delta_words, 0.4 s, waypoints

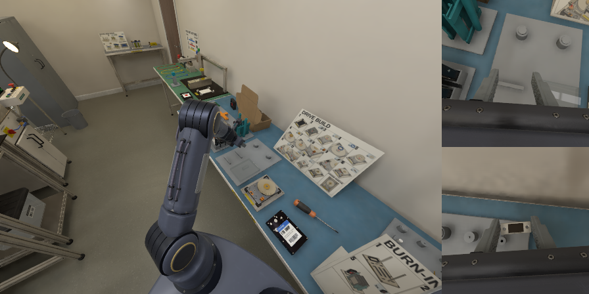R 904 655 76, 40 84 36, 66 0 -75, 47. L 116 610 631, 49 77 42, 65 0 -76, 50. Camera 736, 0 71 70, 100 0 0

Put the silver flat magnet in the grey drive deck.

R left 120 up 21 away 89 ccw 15 close 11 L right 0 tipaway 0
